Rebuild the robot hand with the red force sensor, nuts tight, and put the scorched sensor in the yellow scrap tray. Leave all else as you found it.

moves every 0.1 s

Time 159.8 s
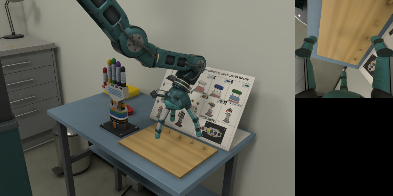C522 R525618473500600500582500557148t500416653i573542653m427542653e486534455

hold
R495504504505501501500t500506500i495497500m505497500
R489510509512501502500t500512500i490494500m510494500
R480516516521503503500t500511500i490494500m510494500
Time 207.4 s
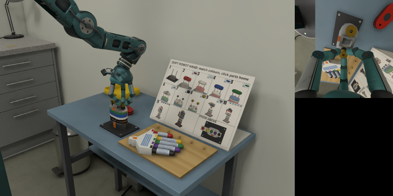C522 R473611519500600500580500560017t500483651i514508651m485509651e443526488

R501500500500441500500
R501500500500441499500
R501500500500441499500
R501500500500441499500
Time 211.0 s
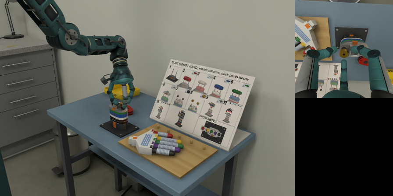C522 R473611519501600500481500598042t500471652i526515652m475515652e429535485

R500499500500559501500
R500499500500559501500
R500500499500559501500
R500500499500559501500
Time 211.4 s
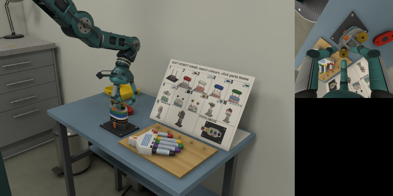C522 R473611519501600499560500580042t500471652i526515652m475515652e440527490

R500500500501559501500
R501499500501559500500
R500500499501560500500
R500500499501559500500
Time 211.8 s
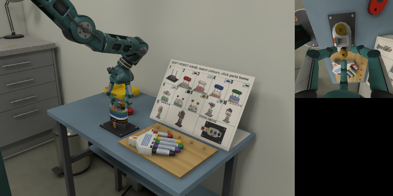C522 R473611519500600499600500508042t500471652i526515652m475515652e443529483

R500500499501559500500
R500500500501559500500
R500501500501559500500
R500501500501559500500
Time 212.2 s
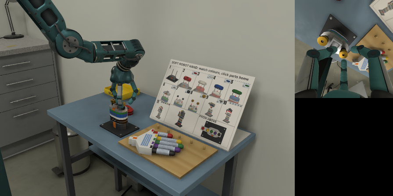C522 R473611519500600499572500431042t500471652i526515652m475515652e434539472

R500501499501559500500
R499501499501552500500t500504500i497498500m503498500
R499500500500531499500t500509500i493496500m508496500
R500500501500511499500t500511500i490494500m510494500
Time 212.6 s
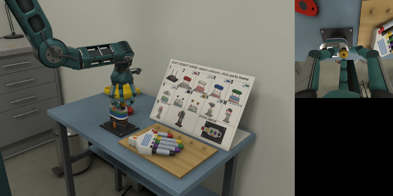C522 R473611519499600500521500402032t500477652i522513652m479512652e424544464

Rt500505500i491495500m506497500
Rt500504500i496498500m504497500
Rm502499499
Rt500508497i493496496m510494495
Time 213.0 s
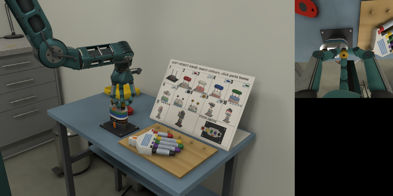C522 R473611519499600500521500402022t500481653i516509652m483510653e423544464

Rt500510495i489494494m513492493
Ri489494494
Rt500511494i487493493m515491492
Rt500513493i485491491m517490490
Rt500514493m518490489
Ri485491491
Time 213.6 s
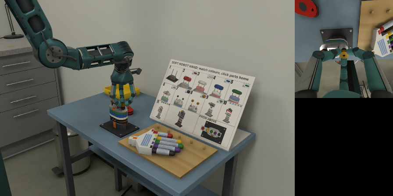C522 R473611519499600500521500402018t500483652i515508651m484509652e423544464

R500499499500493500500m518490490
R501499499500472500500
R501499499500452500500i484491491
R501499499500443500500t500516492i482489489m521488488
